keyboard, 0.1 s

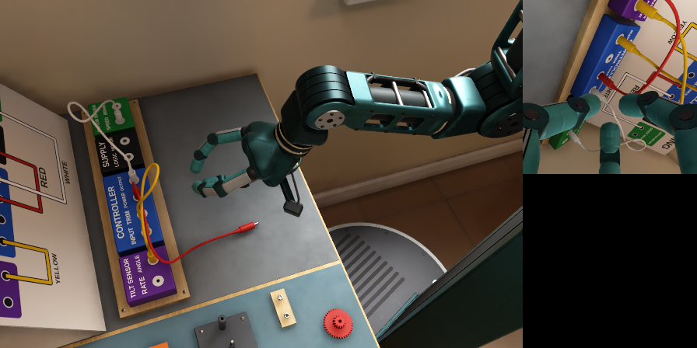R -49 640 379, -84 53 -10, -52 -85 -12, 20, tips 0 -18 153, 16 9 152, -16 9 152. Base. Camera 757, 5 85 52, 100 -6 0

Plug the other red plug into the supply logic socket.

> d5 f2 s3 i6 q8 l1
